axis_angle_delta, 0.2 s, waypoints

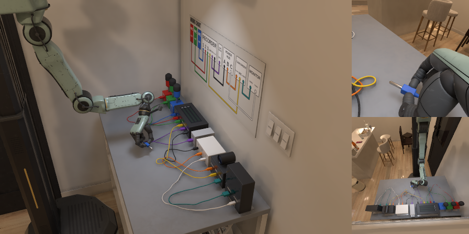R 499 -161 847, 19 -34 -92, -87 -49 0, 2, tips 25 40 128, 24 69 131, 8 54 75, -14 52 67. Base. Camera 211 -1566 1894, 26 81 -52, 95 -32 -1

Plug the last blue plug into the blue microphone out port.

position: 0.7 1.9 1.0; rotation: 0.11 -0.11 0.99 7.1; gripper: 0.0; thumb: 0.2 1.0 -0.4; index: 0.1 -0.8 -0.4; middle: 0.0 -0.1 0.1; ring: 0.0 0.0 0.0
base: 0.0 0.0 0.0
